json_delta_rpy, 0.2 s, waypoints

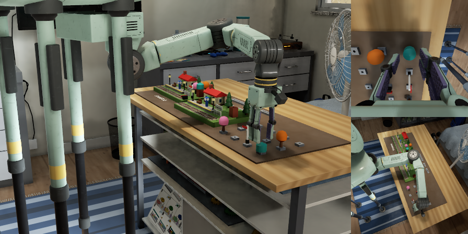R 347 -484 67, 0 0 -100, -95 32 0, 44. Base. Camera -673 -1133 478, 68 67 -29, 70 -71 0

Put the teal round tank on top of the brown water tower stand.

{"arm": {"position": {"x": 0.4, "y": 0.2, "z": -1.2}, "rotation": {"roll": -0.1, "pitch": 0.0, "yaw": 0.0}}, "base": {"forward": 0.0, "left": 0.1, "turn_left": 0.0}}
